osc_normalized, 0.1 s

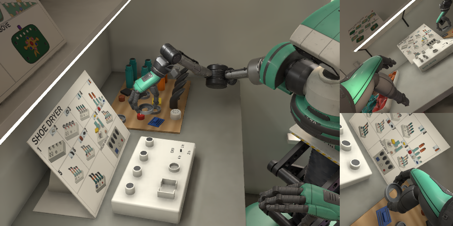R 560 -418 118, 0 -1 -100, 98 -19 0, 51, tips 15 10 124, 24 76 125, 6 77 125, -10 41 56, -22 41 51. L 553 245 192, 41 -46 -79, -53 59 -62, 96, tips 15 12 123, 21 -106 124, 4 -106 125, -13 -107 122, -28 -104 102. Base. Camera 1053 578 806, -43 -72 -54, -86 51 1

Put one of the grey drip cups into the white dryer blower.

[0.055, 0.117, 0.008, 0.006, -0.003, 0.013, 0.24, 0.000, 0.000, 0.000, 0.000, 0.000, 0.000, 0.000, 0.000, 0.000, 0.002, 0.010, -0.005, -0.004, 0.010, -0.002, 0.000, 0.000, 0.000, 0.000, 0.000, 0.000, -1.00, 0.000, 0.000, 0.000, 0.000, 0.000, 0.000, 0.000, 0.000, 0.000, 0.000, 0.000, 0.000, 0.000, 0.000, 0.000, 0.000, 0.000, 0.000]
